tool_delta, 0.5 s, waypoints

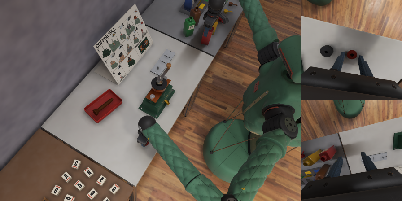R 385 1122 1146, 0 100 0, -51 0 -86, 56. L 33 1359 544, -1 100 0, -51 -1 -86, 41. Camera 1384, 4 86 51, 100 -4 0

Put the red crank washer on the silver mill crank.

R500500500500500500500 L500501514500500500502
